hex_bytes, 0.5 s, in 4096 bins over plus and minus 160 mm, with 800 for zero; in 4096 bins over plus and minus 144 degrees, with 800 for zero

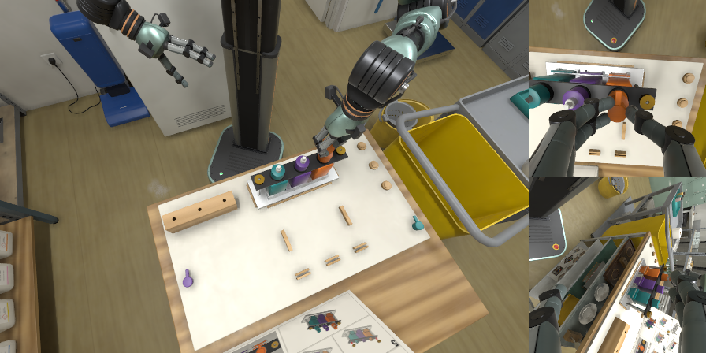R -165 496 508, 74 65 -15, 63 -76 -17, 126, tips 0 -75 146, 12 74 147, -12 74 147. L 186 504 292, -3 100 2, 92 2 39, 15, tips 0 18 145, 12 -12 146, -12 -16 147. Base. Camera 692, 5 92 38, 100 -5 0

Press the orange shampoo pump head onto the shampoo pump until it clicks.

8047FE7FD8008008000008008008008008008008008008006D282F75F7FE7FD80BC8C8008ED82980071D82080073481E800800800
